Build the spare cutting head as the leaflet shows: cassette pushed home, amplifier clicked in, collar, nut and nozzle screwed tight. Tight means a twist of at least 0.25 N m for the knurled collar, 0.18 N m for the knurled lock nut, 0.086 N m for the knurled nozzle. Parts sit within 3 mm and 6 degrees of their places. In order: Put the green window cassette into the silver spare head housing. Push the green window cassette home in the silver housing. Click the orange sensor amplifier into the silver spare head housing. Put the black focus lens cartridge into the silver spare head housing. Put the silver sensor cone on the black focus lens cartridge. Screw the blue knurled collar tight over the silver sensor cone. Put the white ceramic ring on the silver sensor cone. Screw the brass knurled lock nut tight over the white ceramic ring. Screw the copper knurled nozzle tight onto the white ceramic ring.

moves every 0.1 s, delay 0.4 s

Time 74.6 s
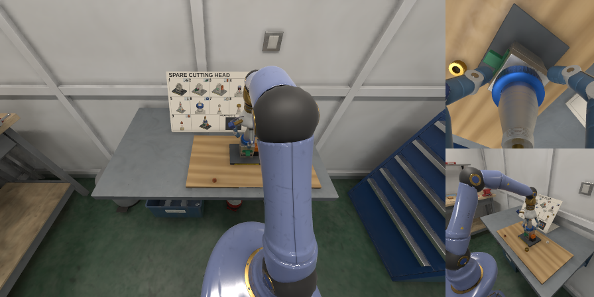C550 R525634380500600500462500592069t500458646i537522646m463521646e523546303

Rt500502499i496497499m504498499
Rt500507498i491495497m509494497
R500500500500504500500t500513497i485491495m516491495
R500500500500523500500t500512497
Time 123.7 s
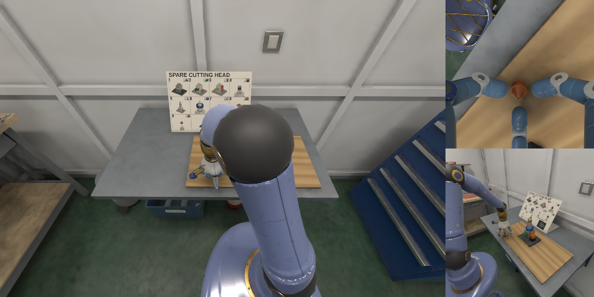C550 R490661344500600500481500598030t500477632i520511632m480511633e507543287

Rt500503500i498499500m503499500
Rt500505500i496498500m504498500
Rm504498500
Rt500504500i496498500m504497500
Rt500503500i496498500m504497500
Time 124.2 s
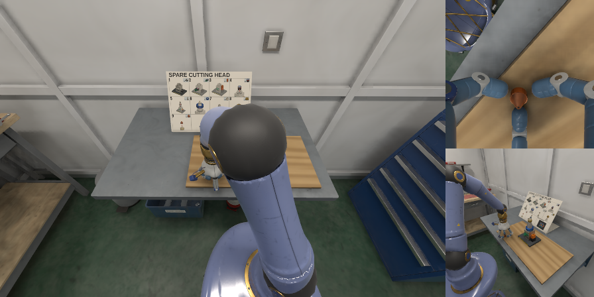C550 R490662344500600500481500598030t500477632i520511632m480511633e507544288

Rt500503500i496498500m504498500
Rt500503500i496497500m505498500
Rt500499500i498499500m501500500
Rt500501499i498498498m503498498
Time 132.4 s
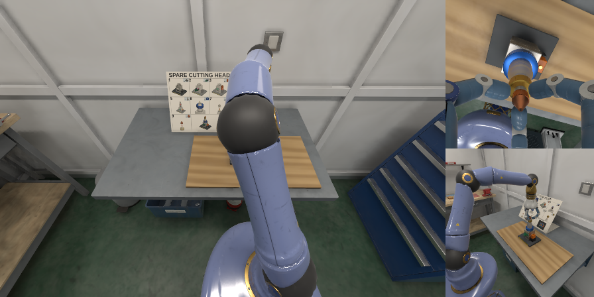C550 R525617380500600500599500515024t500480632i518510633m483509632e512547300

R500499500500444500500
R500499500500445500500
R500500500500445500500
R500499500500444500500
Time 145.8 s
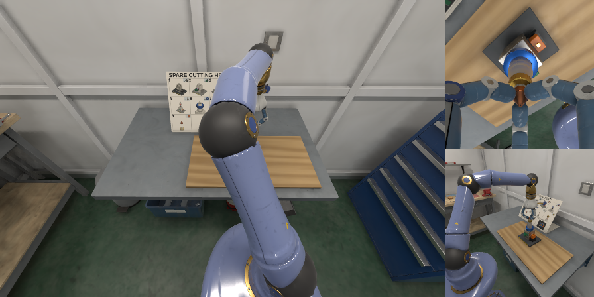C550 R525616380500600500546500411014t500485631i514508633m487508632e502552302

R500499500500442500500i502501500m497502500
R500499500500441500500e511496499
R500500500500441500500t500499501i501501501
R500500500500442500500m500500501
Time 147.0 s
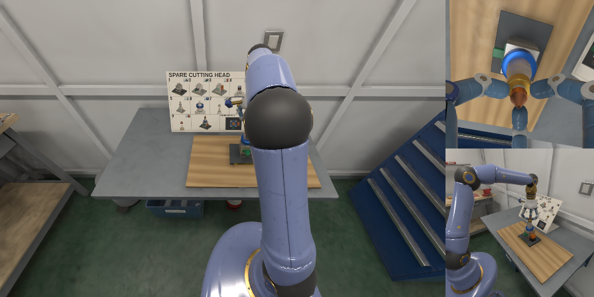C550 R525616380500600500493500600025t500479633i518510633m482510633e520544299

Rt500505500m505497500
R500500500t500504500i495498500m504498500
R500500500499500500500t500500499i499500499m501500499
Rt500502498i496498497m503498497
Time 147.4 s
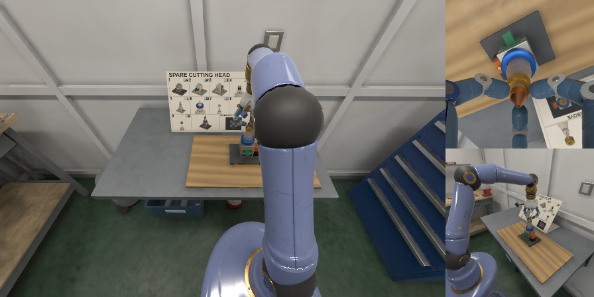C550 R525616380500600500436500577021t500481633i517509633m484509633e522544299

Rt500504496i494496494m507496494
Rt500506496i492495494m508495494
R500500500500504500500
R500500500500523500500t500507497i493496496m508495496
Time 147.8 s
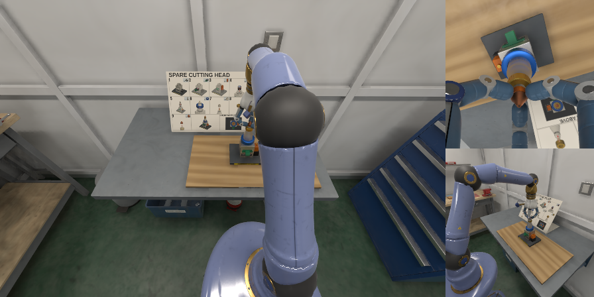C550 R525616380500600500435500576016t500483632i514508632m487508632e522544300

R500500500500544500500
R500499499500553500500i492495496m508495495
R500500499500555500500t500507496i492495495
R500500500500555500500m509495494
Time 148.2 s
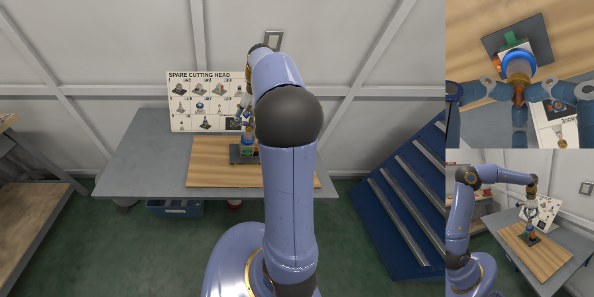C550 R525616380500600500447500585013t500484631i512507631m488507631e522544300

R499500500500555500500e488503501
R499500500500555500500
R499500500500555500500
R499500500500555500500
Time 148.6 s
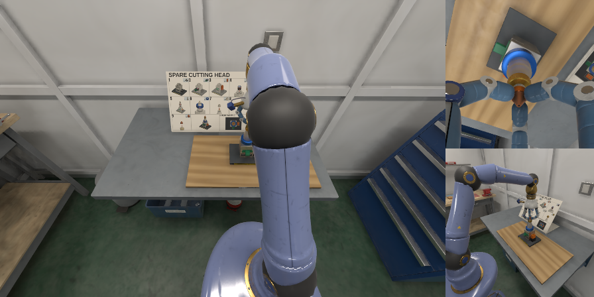C550 R525616380500600500535500594012t500485632i512507631m488507632e519545300

R499500500500554500500
R499500500500554500500
R499500500500555500500i492494494m509493493e484506502
R499501500500555500500
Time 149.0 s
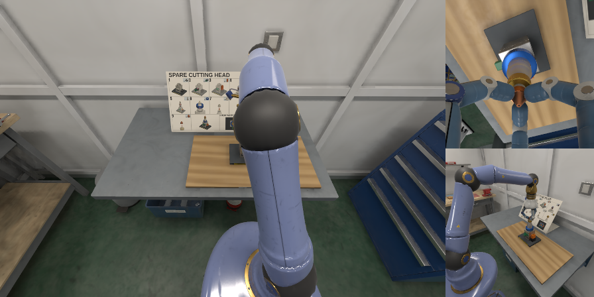C550 R525616380499600500589500546012t500485632i512507632m488507632e514546300

R499501501500555499500t500505497i491496494m507490493
R499501501499555500500
R499501501500551500500i489498494m506488493
R499501501500532500500
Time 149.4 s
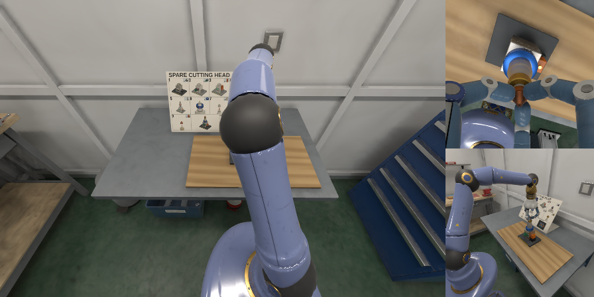C550 R525616380499600500594501467013t500486631i513505632m490510632e508548301

R499501500500512500500i489501494m504484492
hold
Ri488502494m503483491
Rt500504498i491501496m505489493
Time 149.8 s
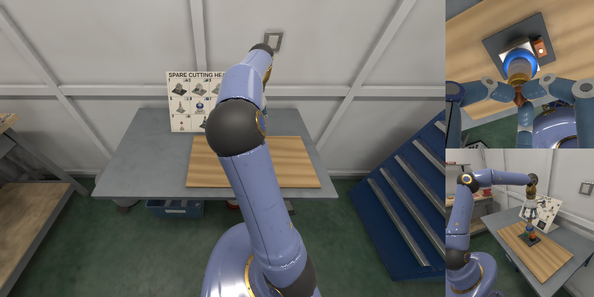C550 R525616380500600501551501414013t500486631i514503632m492513632e503551302

Rt500501499i497500499m501496498
R499501501t500499500i501499500m500501500
Ri502500500m499501500
Rt500497500i503500500m498501500
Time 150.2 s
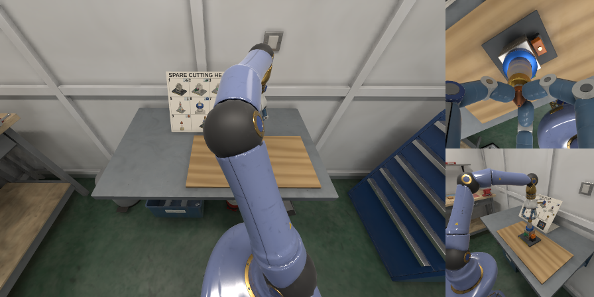C550 R525616380500600501550501413013t500485631i513504631m491513632e503551301

Rt500497500i503501500m497501500
Rt500494500i506503500m492502500
Rt500493501i508507501m490501500
Ri505506501m491499500
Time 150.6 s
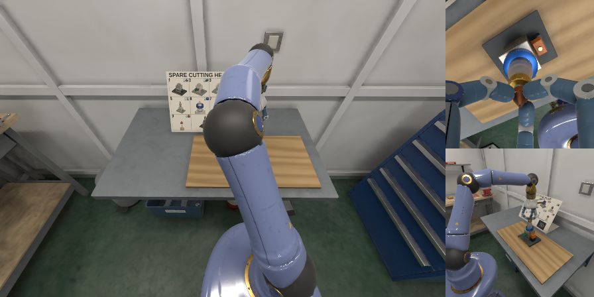C550 R525616380500600501550501413017t500484631i515505631m491514632e503551302

Rt500496501i503505501m494498500
Rt500498501
Ri500501500
Rm499499501
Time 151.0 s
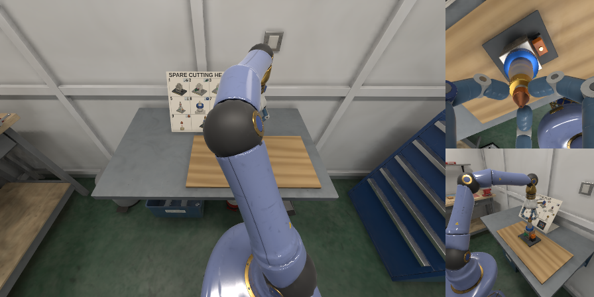C550 R525616380500600500550500414030t500477631i522510632m482515632e503551302

hold
R500497500
R500488500
R500479499t500497500i502502500m497501499
R501471490t500492501i507505502m493504501
R502465480t500489506i511507507m489507507
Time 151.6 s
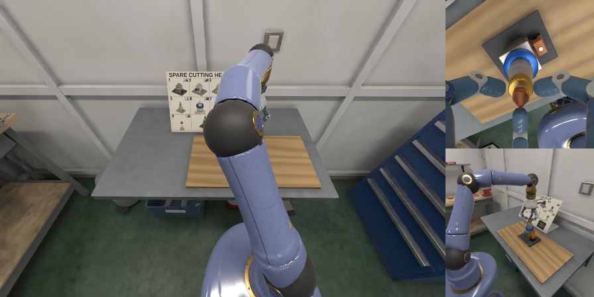C550 R525616380500600500550500414034t500475632i522512632m479513633e503551302

R503464473t500490507
R503468472499500500500
R502476477e507490480
R502484483t500498501m499500500
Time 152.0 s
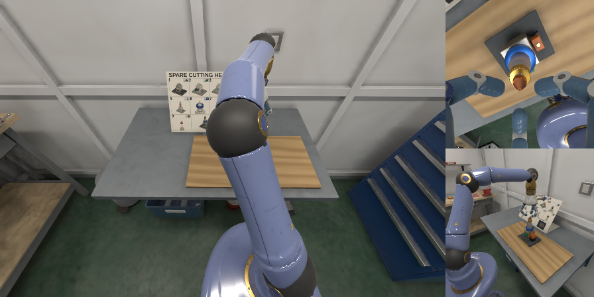C550 R525606377500600501550501414042t500470633i525515633m475514633e506547296

R501492491t500499500
hold
R500500500
hold
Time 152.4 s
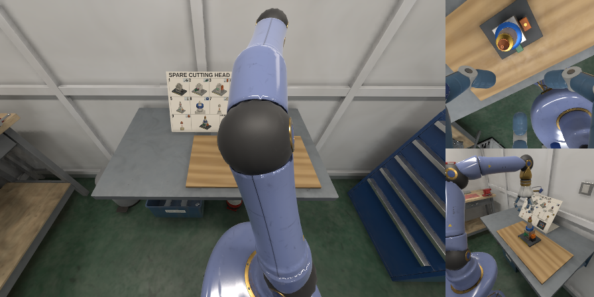C550 R526593367500600501550501414059t500463640i533519639m468519640e510542287

hold
hold
hold
hold
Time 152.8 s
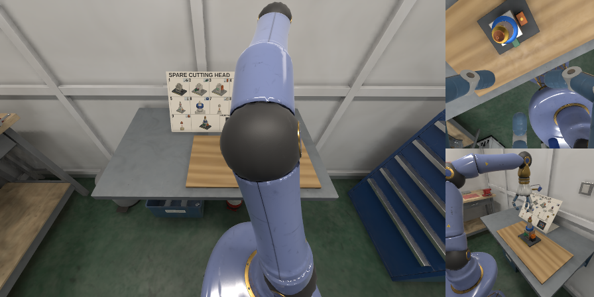C550 R526592366500600500550500414060t500462640i533519639m467519639e511542286

hold
hold
hold
hold
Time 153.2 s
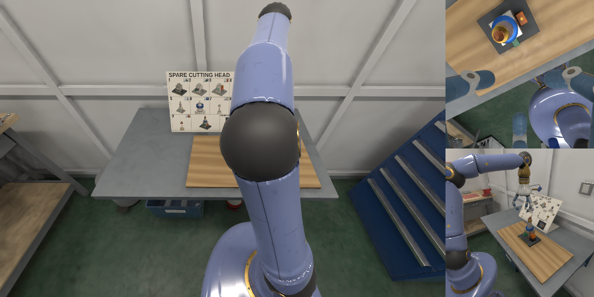C550 R526592366500600500550500414060t500462639i533519639m467519639e511542287

hold
hold
hold
hold
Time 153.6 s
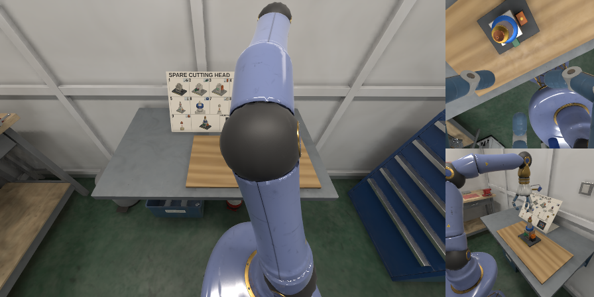C550 R526592366500600500550500414060t500462639i533519639m467519639e511542287

done
